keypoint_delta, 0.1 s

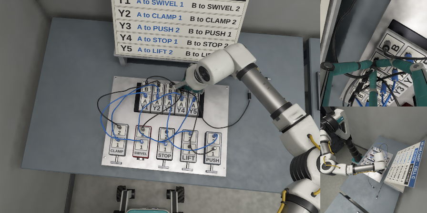R 81 1001 336, -22 96 15, -13 13 -98, 6, tips 0 -9 197, 10 6 198, -8 3 198. Base. Camera 1083, -1 97 24, 100 1 0

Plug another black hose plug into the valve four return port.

R500503500500499504499501495t500515494i478487490m520490491
